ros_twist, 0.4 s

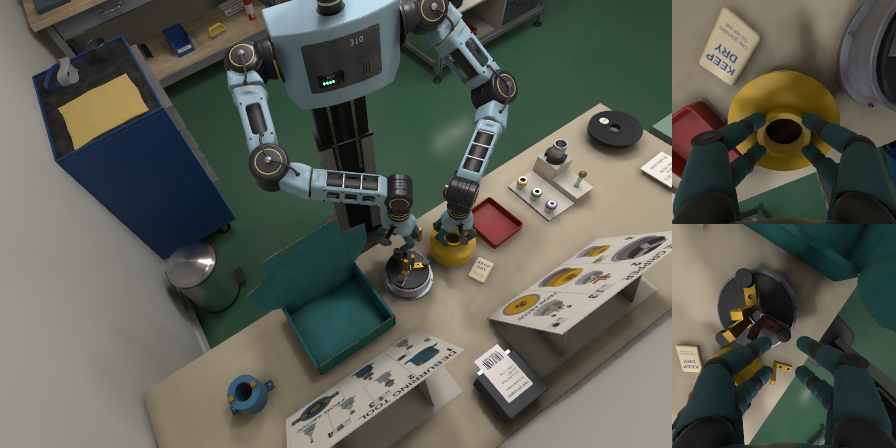R 458 12 144, 0 -2 -100, -72 -69 2, 25, tips 19 -20 131, 19 21 131, -19 21 131, -19 -20 131. L 464 179 68, -1 0 -100, -24 -97 1, 35, tips 19 25 129, 19 -26 130, -19 -27 131, -19 27 131. Base. Camera 997 -176 1138, -55 3 -84, 27 95 -15

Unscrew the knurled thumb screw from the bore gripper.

right_twist: {linear: {x: 0.000, y: 0.000, z: -0.022}, angular: {x: 0.00, y: 0.00, z: 0.00}}
right_gripper: {position: 0.026}
right_thumb: {thumb_x: 0.000, thumb_y: 0.000, thumb_z: 0.000}
right_index: {index_x: 0.000, index_y: 0.000, index_z: 0.000}
right_middle: {middle_x: 0.000, middle_y: 0.000, middle_z: 0.000}
right_ring: {ring_x: 0.000, ring_y: 0.000, ring_z: 0.000}
left_twist: {linear: {x: -0.002, y: 0.000, z: 0.001}, angular: {x: 0.00, y: 0.00, z: 0.00}}
left_gripper: {position: 0.020}
left_thumb: {thumb_x: 0.000, thumb_y: 0.000, thumb_z: 0.000}
left_index: {index_x: 0.000, index_y: 0.000, index_z: 0.000}
left_middle: {middle_x: 0.000, middle_y: 0.000, middle_z: 0.000}
left_ring: {ring_x: 0.000, ring_y: 0.000, ring_z: 0.000}
cmd_vel: {linear: {x: 0.000, y: 0.000}, angular: {z: 0.000}}
